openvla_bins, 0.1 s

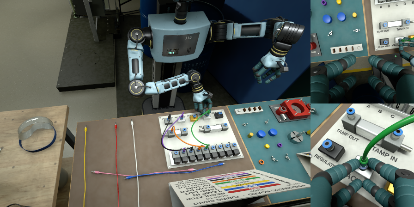R 287 47 1044, 38 86 34, -78 50 -39, 9, tips 18 -10 131, 19 15 132, -19 8 129, -19 -8 130. L 492 -114 840, -2 66 75, -100 0 -3, 17, tips 18 17 131, 19 -17 131, -19 -17 131, -19 17 131. Base. Camera 1786, 3 -57 -82

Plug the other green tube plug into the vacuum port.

128 128 128 128 128 128 37 128 127 127 128 129 127 128 128 128 128 128 128 128 128 128 128 128 128 39 128 128 128 128 128 128 128 128 128 128 128 128 128 128 128
